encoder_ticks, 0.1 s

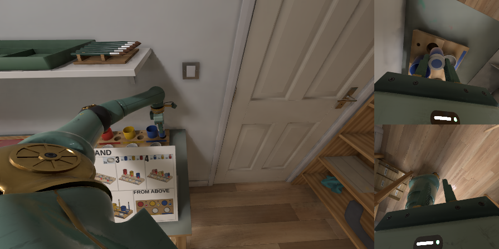R joints 40 59 -49 127 102 -119 97, 361 -271 143, 5 0 -100, 0 -100 0, 30. L joints 53 62 -49 62 104 -100 -15, 467 563 112, 0 -1 -100, -64 -77 1, 37. Torso joints 381. Base. Head 41 39. Camera 115 57 629, 58 51 -63, 66 -75 0
2505,2715,1489,3497,3207,696,3149,30,2646,2753,1493,2753,3230,905,1876,37,381,0,0,2048,2519,2493

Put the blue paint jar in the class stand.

2505,2715,1489,3497,3207,696,3149,30,2662,2726,1495,2697,3209,911,1843,31,381,0,0,2048,2518,2493
